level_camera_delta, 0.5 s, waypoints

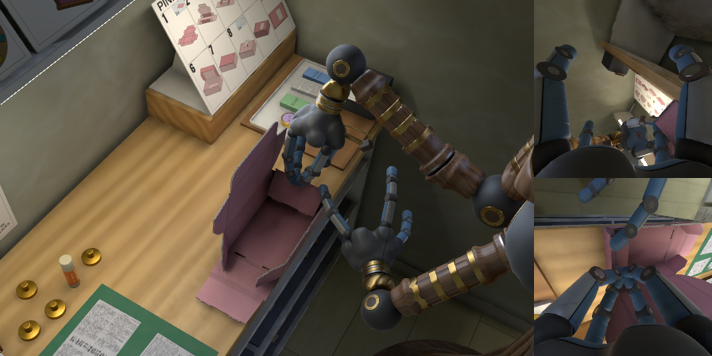R 112 1094 923, -28 91 -31, -91 -36 -22, 0, tips 0 -9 179, 10 0 179, 1 10 180, -9 1 180. L 270 1148 891, 0 6 100, -37 93 -6, 195, tips 0 110 179, 110 0 179, 0 -110 179, -110 0 179. Base. Camera 1983, 3 77 64, 100 -4 0

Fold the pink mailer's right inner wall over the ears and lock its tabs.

R501511500500500500500t500525483i466500474m500463473r537499473 L501506499499500493500i500500500m500500500r518523503 B500500500
